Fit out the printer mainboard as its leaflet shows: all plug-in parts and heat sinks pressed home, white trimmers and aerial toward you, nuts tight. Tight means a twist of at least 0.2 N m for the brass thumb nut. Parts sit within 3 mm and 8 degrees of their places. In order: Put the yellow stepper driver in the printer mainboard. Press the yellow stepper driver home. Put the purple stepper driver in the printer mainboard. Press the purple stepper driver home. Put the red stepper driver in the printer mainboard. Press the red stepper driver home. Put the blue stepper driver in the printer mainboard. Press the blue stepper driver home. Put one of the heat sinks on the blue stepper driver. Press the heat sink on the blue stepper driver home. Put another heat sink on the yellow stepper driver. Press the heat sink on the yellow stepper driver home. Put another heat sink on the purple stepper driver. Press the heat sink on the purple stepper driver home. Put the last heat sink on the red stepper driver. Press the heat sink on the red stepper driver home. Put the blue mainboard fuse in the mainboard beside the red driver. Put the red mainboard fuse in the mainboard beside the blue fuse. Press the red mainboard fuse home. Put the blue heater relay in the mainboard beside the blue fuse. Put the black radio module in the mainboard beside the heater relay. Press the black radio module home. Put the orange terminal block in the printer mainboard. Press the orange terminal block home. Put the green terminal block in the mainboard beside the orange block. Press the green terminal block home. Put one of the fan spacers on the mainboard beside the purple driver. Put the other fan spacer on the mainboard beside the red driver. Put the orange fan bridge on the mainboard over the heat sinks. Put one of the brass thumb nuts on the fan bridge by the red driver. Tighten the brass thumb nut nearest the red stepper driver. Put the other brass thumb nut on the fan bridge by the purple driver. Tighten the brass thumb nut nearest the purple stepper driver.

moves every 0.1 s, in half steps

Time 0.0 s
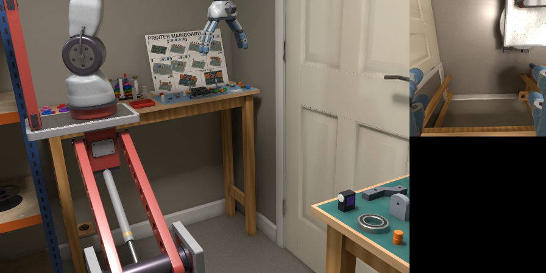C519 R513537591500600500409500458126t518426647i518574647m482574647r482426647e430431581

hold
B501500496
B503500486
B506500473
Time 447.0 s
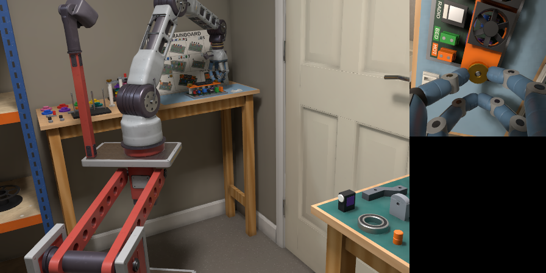C519 R514592746500600500434500575018t518484645i518518645m482505645r482495645e466498670

Ri498461477
Rt501520491i499469485m500471481r500529481
Rt500507497i499489496m500489495r500511495
Rt500499500i500500501m500500501r500500501
Ri500501500m500501500r500499500
Rt500499500
Ri500500499m500500499r500500499
Rt500497500i500501499m500502499r500498499
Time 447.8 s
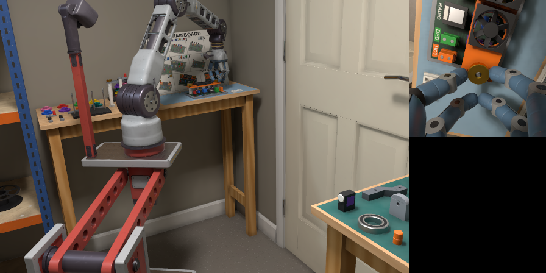C519 R514592746500600500434500575024t518481645i518521646m482507646r482493646e466498670

Rt500492500i500506500m500508500r500492500
Rt500492501i500508501m500513501r500487501
Ri500506501m500514501r500486501
Rt500499501i500502501
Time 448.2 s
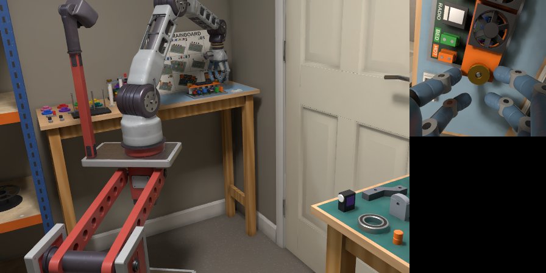C519 R514592746500600500434500575038t518473646i518528646m482518646r482482646e466498670

Rt500501500i500499500m500506500r500494500
Rt500502500i500497500
Ri500497500
Ri500497500
R500498500
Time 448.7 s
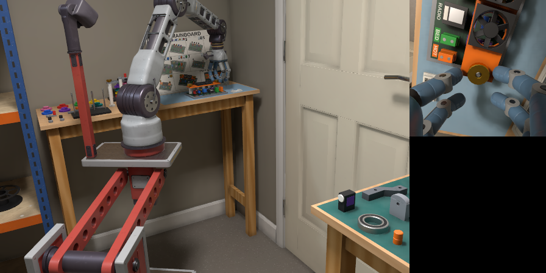C519 R514592746500600500434500575035t518475646i518526647m482524646r482476646e466498670

R500486500
R499470498t501498500i500501500m500503500r500497500
R504446491t501494500i500506500m500506500r500494500
R509426480t500491500i500509500m500509500r500491500
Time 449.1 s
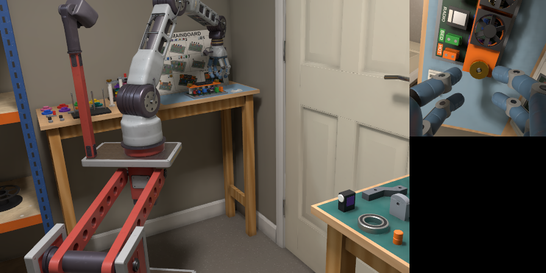C519 R514585745500600500434500575038t519473646i518527647m482527647r482473647e465497668

R512418474t500490500i500511500m500511500r500489500
R512422474t500492500
R510440478i500505500
R506460487
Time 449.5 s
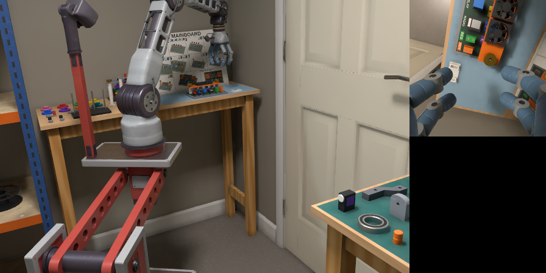C519 R517569740500600500434500575059t519462646i518537647m482537647r482463647e464493662

R503482493
hold
hold
hold
